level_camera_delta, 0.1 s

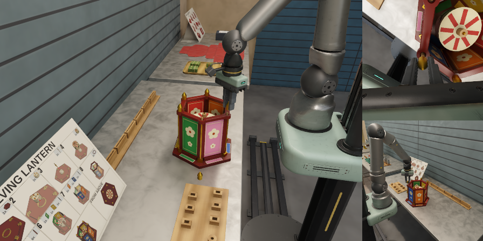R 168 456 863, 0 100 0, -55 0 84, 18. Base. Camera 1514, 0 52 86, 100 0 0

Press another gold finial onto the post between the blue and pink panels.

R499509501500500500482 B500500500
